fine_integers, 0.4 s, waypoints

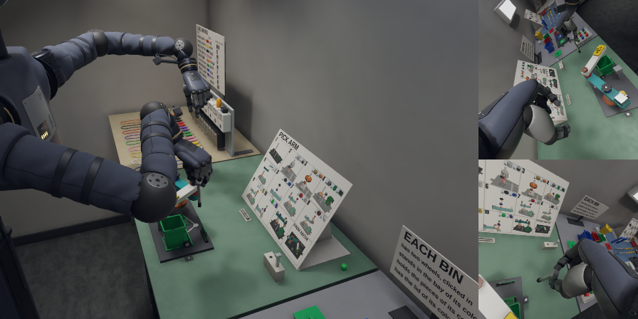R 481 3 257, 1 1 -100, 90 -43 0, 4, tips 15 33 124, 16 60 125, 7 45 63, -10 42 56, -22 42 51. L 497 340 342, 0 0 -100, -36 93 0, 23, tips 15 -21 124, 15 -74 126, 6 -43 74, -10 -41 66, -21 -39 59. Base. Camera 426 -872 788, 17 87 -47, 98 -18 1
48069,286,25698,-26498,-16746,-239,406,1508,3320,12413,1561,5960,12517,675,4492,6277,-1002,4203,5617,-2180,4176,5078,49703,34014,34162,5749,-30844,-19,2280,1515,-2077,12415,1536,-7381,12563,644,-4333,7396,-992,-4060,6582,-2107,-3915,5941,0,0,0

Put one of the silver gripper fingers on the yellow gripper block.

39474,4014,29621,-28758,-12583,-62,0,1592,4255,12127,1653,5094,12247,670,4500,6210,-1053,4156,5676,-2142,4178,5065,49741,33998,34175,5751,-30843,-16,2303,1525,-2080,12464,1535,-7371,12561,644,-4338,7412,-996,-4061,6564,-2164,-3881,5940,15,1,-2
